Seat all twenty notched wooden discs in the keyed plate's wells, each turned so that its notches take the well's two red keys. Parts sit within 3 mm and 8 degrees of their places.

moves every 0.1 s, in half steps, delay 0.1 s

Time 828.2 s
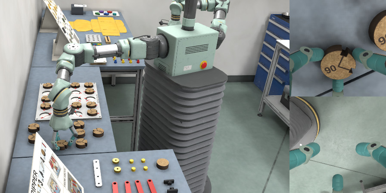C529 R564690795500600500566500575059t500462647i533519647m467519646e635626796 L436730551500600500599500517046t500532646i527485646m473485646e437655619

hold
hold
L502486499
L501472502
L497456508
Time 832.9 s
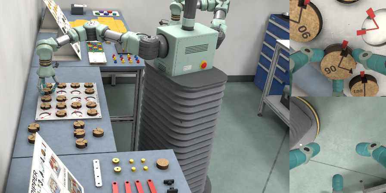C529 R564690795500600500566500575059t500462647i533519647m467519646e635626796 L391728663500600500600500506045t500531646i526485646m474485646e447652702

L502506499
L503506497
hold
hold
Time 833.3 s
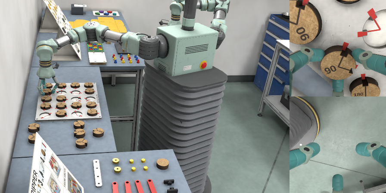C529 R564690795500600500566500575059t500462647i533519647m467519646e635626796 L391729663500600500600500506045t500531646i526485646m474485646e447653702

hold
L503500497t500491498i489507496m511506496
L503496497t500497499i496502499m504502499
L503486497t500501500i501500500m499500500
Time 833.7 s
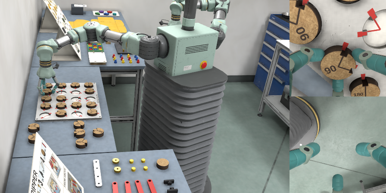C529 R564691795500600500566500575059t500462647i533519647m467519646e635626796 L391729663500600500600500506046t500532646i526485646m473485646e447653702

L503472497t500502500i502499500m498499500
L503454497t500503500i503498500m497499500
L505440493t500503500i503498500m497498500
L505438472i503498500m497498500
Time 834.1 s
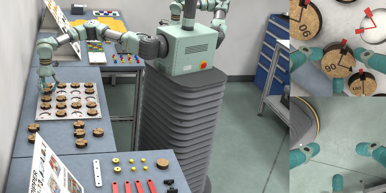C529 R564690795500600500566500575059t500462647i533519647m467519646e635626796 L391723663500600500600500506052t500535646i530483646m470484646e447649703

L504444446t500502500i503498500
L507460413500498500500m498498500
L512476390
L514488381t500501500
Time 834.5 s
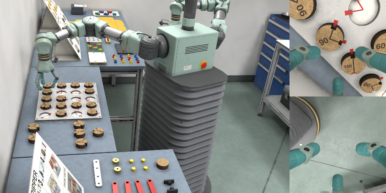C529 R564690795500600500566500575059t500462647i533519647m467519646e635626796 L392716652500600500600500507058t500537646i532482646m468482646e444645697

L513492379500498500500
L511494383500496500500
L509496384
L511496380
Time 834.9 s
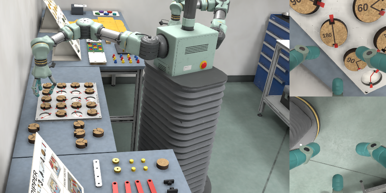C529 R564690795500600500566500575059t500462647i533519647m467519646e635626796 L393715633500600501600500509059t500537646i532481646m468481646e438645685

L513496376498498501500
L517496375
L517498375500496500500
L516500376
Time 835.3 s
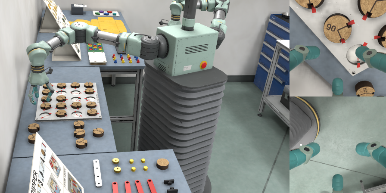C529 R564690795500600500566500575059t500462647i533519647m467519646e635626796 L395715612500600500600500510059t500537646i532481646m468481646e433647670

L513504376
L514506378498498501500
L514508381498498501500
L513512392
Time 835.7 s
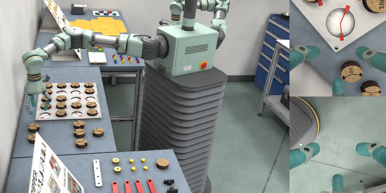C529 R564690795500600500566500575059t500462647i533519647m467519646e635626796 L397717592500600500599500511059t500537646i532481646m468481646e431648652

L507516407
L504526434500498500500
L502532459
L503534482
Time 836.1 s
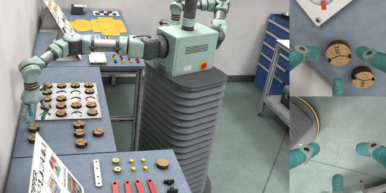C529 R564690795500600500566500575059t500462647i533519647m467519646e635626796 L398721580501600500599499512059t500537646i532481646m468481646e432652639

L503528492
L503516497
hold
L503500500
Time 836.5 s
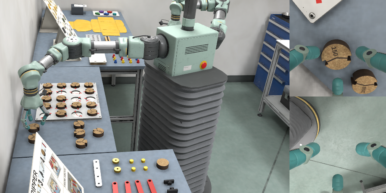C529 R564691795500600500566500575059t500462647i533519647m467519646e635626796 L398725579501600500599499512059t500537646i532481646m468481646e432654638

hold
hold
L501502502
L500508503
L500514503
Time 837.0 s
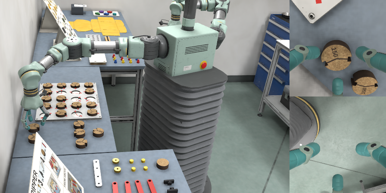C529 R564690795500600500566500575059t500462647i533519647m467519646e635626796 L398726579501600500599499512059t500537646i532481646m468481646e432654638

L501518502
L503518500
L504514499
L504510499
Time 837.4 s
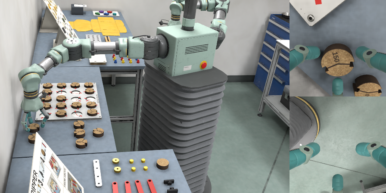C529 R564690795500600500566500575059t500462647i533519647m467519646e635626796 L398729579501600500599499512059t500537646i532481646m468481646e432656638

hold
L503502500
hold
hold
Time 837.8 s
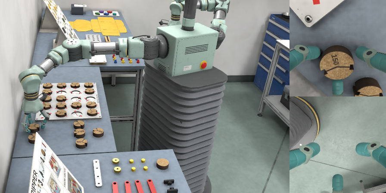C529 R564690795500600500566500575059t500462647i533519647m467519646e635626796 L398730579501600500599499512059t500537646i532481646m468481646e432657638

Lt500497500i497502500m503502500
Lt500489500i490506500m510506500
hold
Lt500500501i499501500m501501500
L502496499t500497499i494503498m506503498
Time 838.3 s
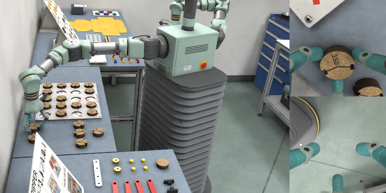C529 R564690795500600500566500575059t500462647i533519647m467519646e635626796 L398730579501600500599499512047t500531647i527484647m473484647e432657638

Lt500492497i487507495m512507495
Lt500487495i484509493m516509493
hold
Lt500489496m515508494
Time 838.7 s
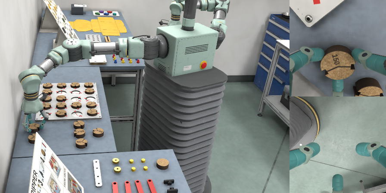C529 R564690795500600500566500575059t500462647i533519647m467519646e635626796 L398730579501600500599499512045t500531646i526485646m473485646e432657638

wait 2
L503484500
L504470502
L505454503498496501500
L506448508500492500500
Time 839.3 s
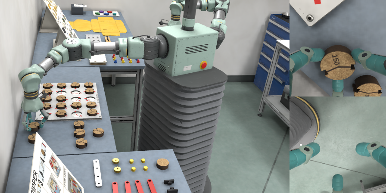C529 R564690795500600500566500575059t500462647i533519647m467519646e635626796 L398727579500600500599500513045t500531646i526485646m473485646e432655639

L506452516500480500500
L506464526500470500500
L507474533500460500500
L508480538500456500500
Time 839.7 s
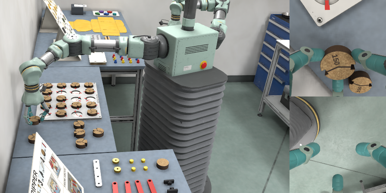C529 R564690795500600500566500575059t500462647i533519647m467519646e635626796 L399721583500600500596500526045t500531646i526485646m473485646e432651644

L508484540500454500500
L509486542500454500500
L510490539500454500500
L510492539500454500500
